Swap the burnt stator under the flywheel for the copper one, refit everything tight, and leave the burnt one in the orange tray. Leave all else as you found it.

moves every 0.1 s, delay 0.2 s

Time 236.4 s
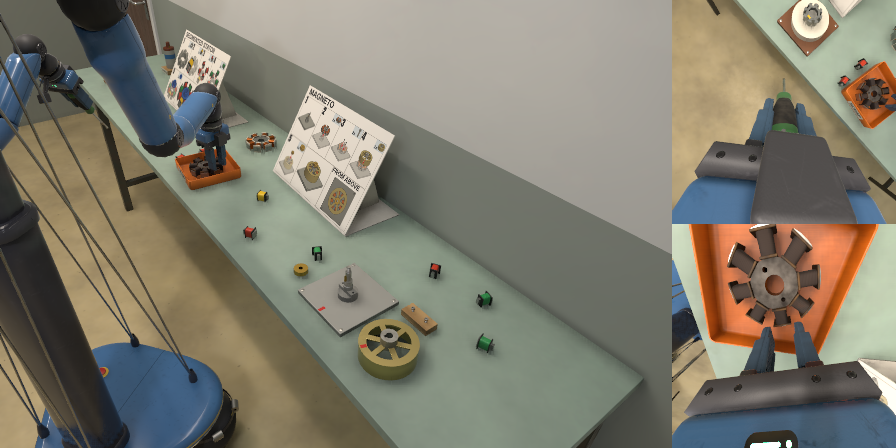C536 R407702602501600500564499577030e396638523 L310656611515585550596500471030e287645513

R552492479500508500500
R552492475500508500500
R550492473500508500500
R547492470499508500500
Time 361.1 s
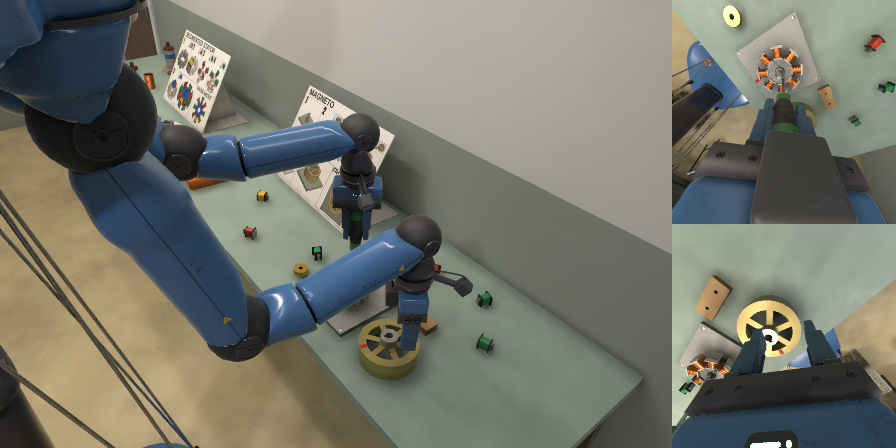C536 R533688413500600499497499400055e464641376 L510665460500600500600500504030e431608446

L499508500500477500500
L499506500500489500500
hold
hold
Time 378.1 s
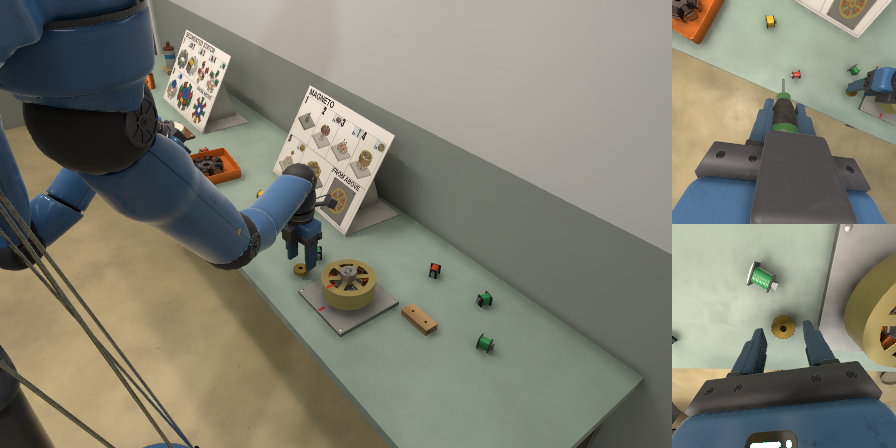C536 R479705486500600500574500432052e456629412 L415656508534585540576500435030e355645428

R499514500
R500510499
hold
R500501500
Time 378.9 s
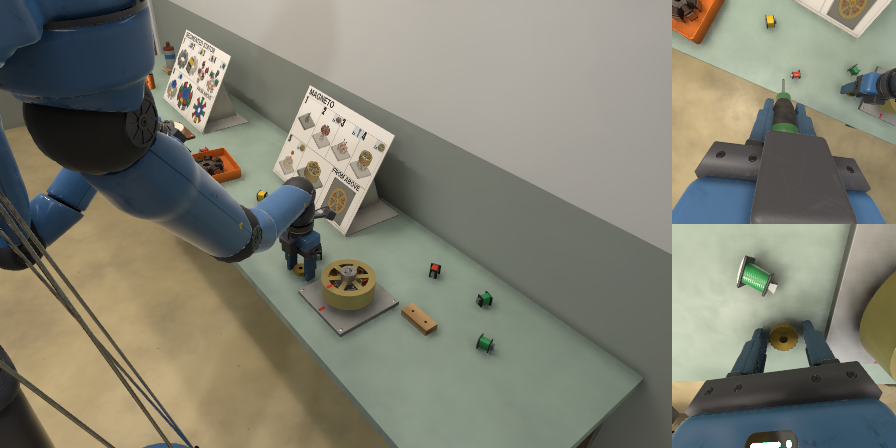C536 R478713486500600500574500432052e456628414 L415656508534585540576500435030e355645428

R500500500500500500465
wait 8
R500501500
hold
hold
R499491500
R499480501
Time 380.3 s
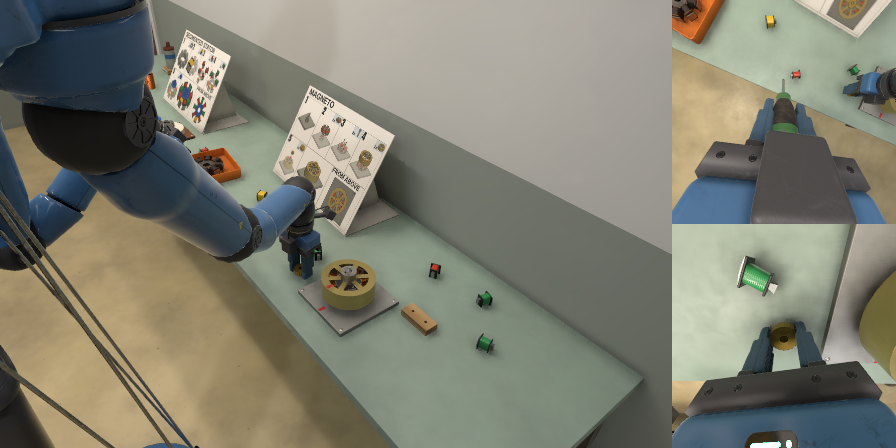C536 R478713486500600500574500432034e456628414 L415656508534585540576500435030e355645428

R500465501
R501453499
R503450497
R508453495499501500500
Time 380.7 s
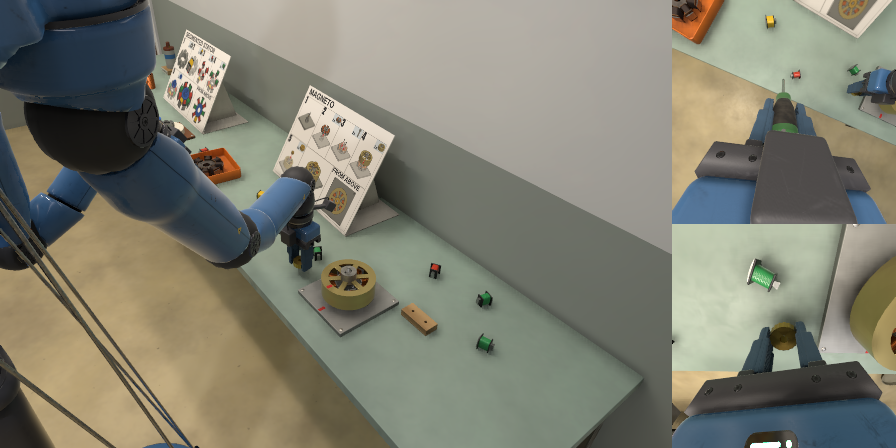C536 R478704486500600500574500432034e455630411 L416656509534586539576500435030e355645428

R521467486499503500500
R535480476500504500500
R544490468500504500500
R545494464499504500500
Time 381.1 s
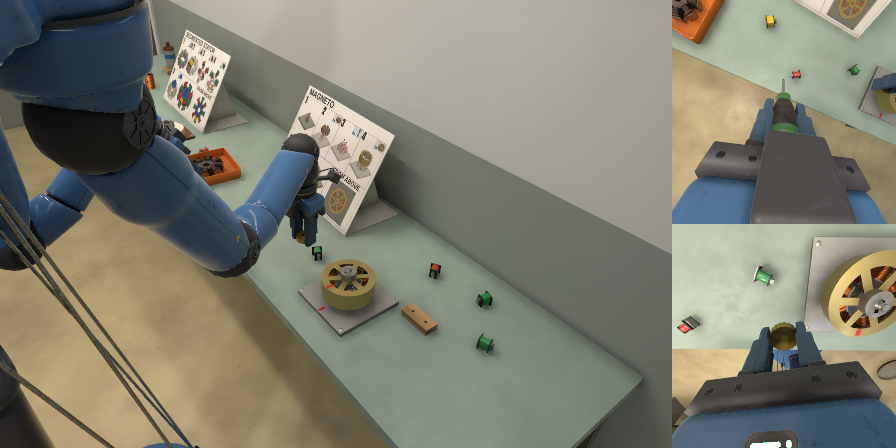C536 R483685483500600500572500431034e456631408 L415656508534585540576500435030e355645428

R540497465499504500500
R531500470500504500500
R518507481500503499500
R508513491
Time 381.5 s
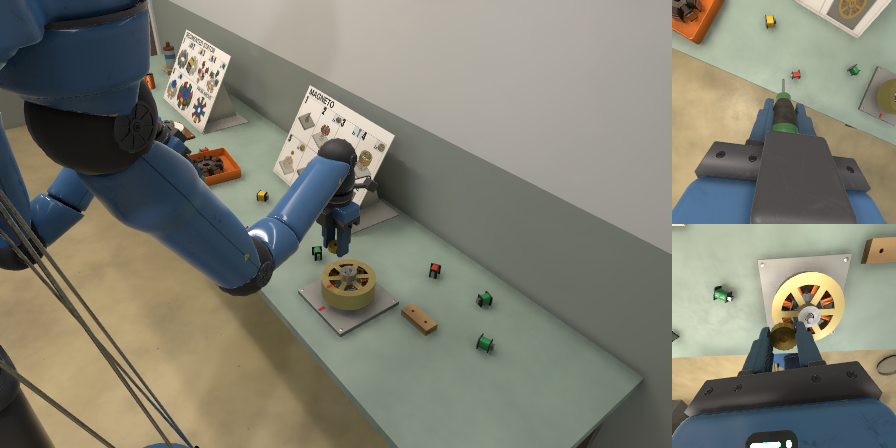C536 R502682469500600500568500427034e462634400 L416656508534585540576500435030e355645428

R502510498
R500503500
R500500500
hold
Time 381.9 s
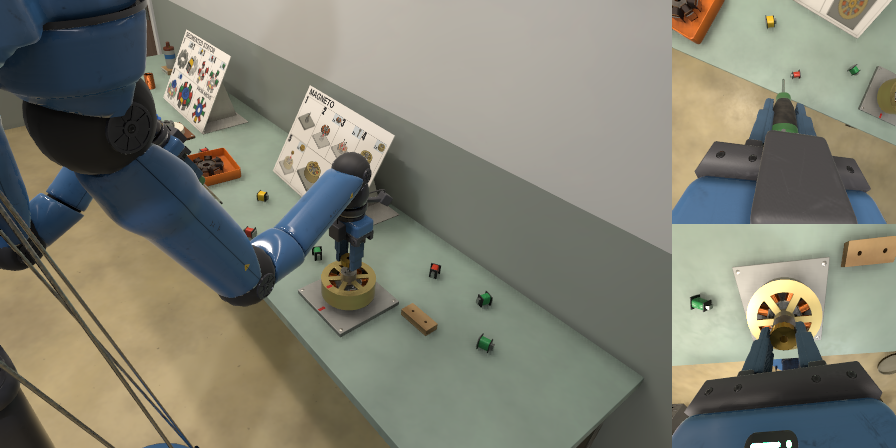C536 R507686463500600500566500425034e463635397 L415656508534585540576500435030e355645428

hold
hold
hold
R500500500
R500502499
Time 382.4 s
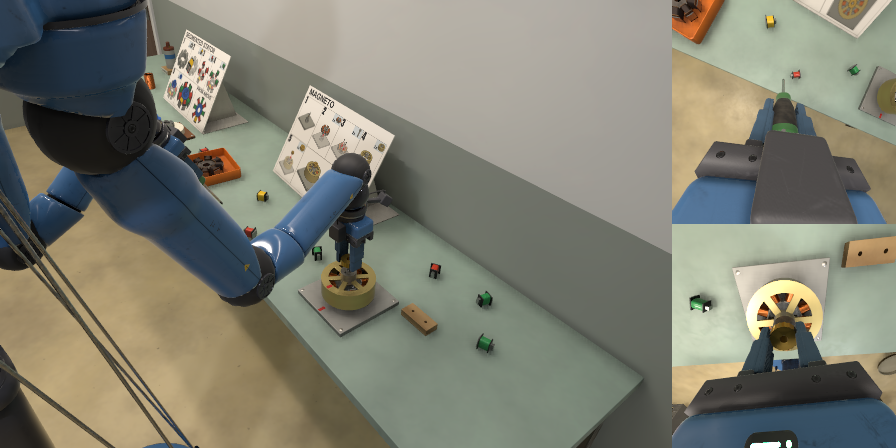C536 R507687463500600500566500425034e463635397 L415656508534585540576500435030e355645428

R500503499
R500504499
R500504500
R500504500
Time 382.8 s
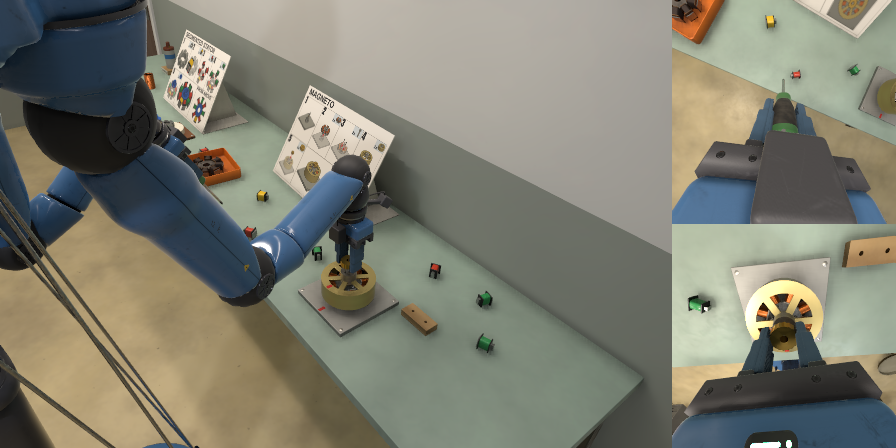C536 R507688463500600500566500425034e463635397 L415656508534585540576500435030e355645428

R499504500
R500504499
R500499500
hold
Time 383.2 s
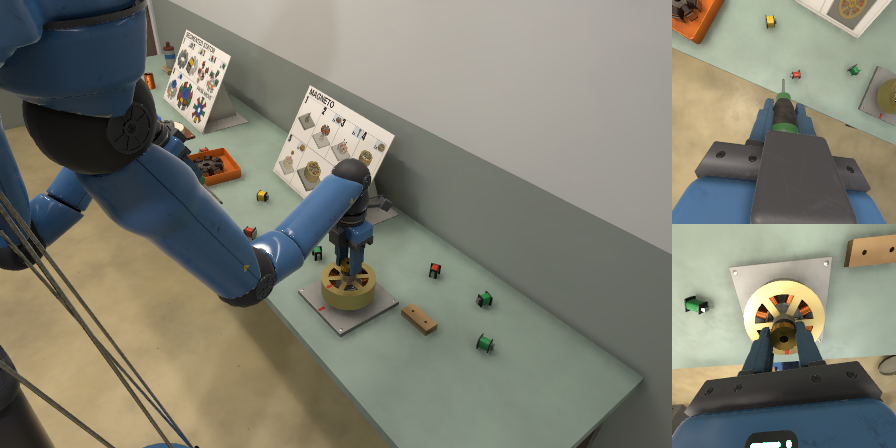C536 R507689463500600500566500425034e463636397 L415656508534585540576500435030e355645428

hold
hold
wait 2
R500499500500523500500
R500499500500546500500
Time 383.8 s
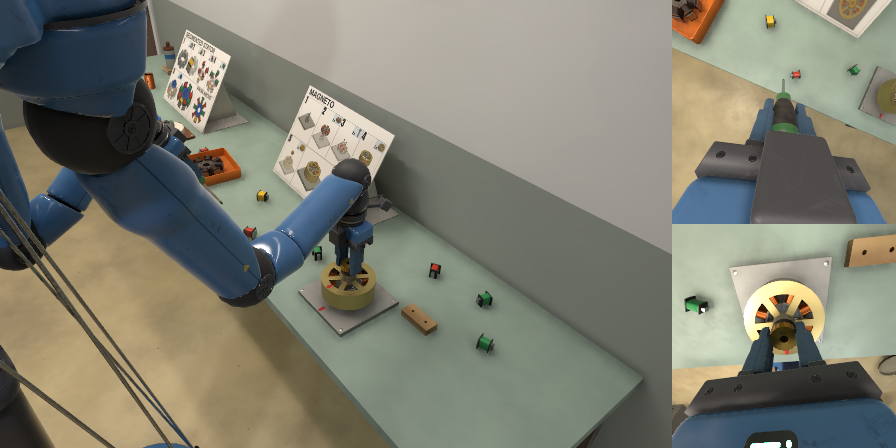C536 R507689463500600500566500425034e463636397 L415656508534585540576500435030e355645428

R500499500500553500500
R501499500500553500500
R501499500500554500500
R501500500500554500500
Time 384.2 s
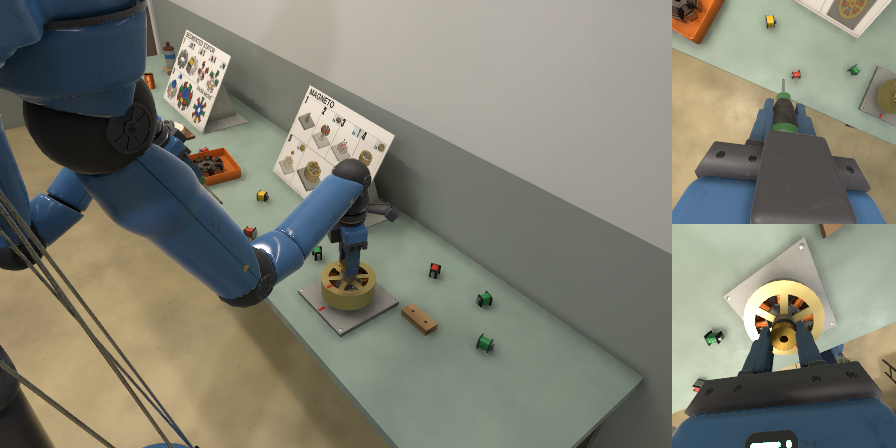C536 R507689463500600500518500402034e463636397 L415656508534585540576500435030e355645428

R501500500500554500500
R501500500500554500500
R501500500500554500500
R501500500500554500500
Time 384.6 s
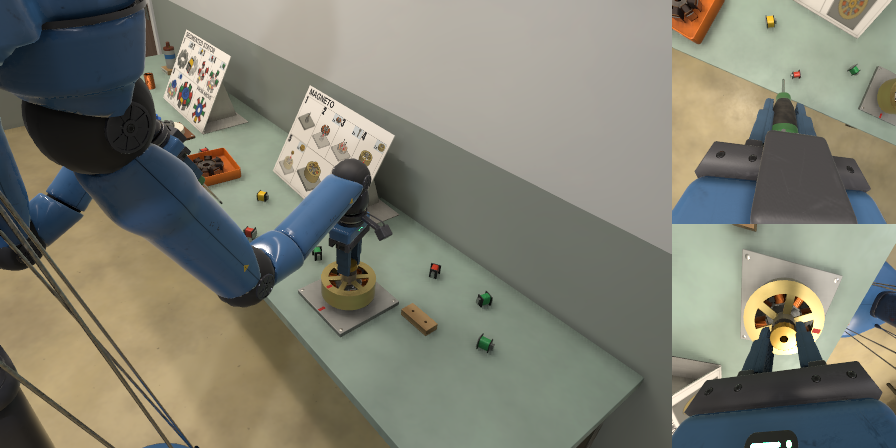C536 R507689463500600500440500420034e463635397 L415656508534585540576500435030e355645428

R501500499500554500500
R501500499500554500500
R501499499500554500500
R501499499500554500500
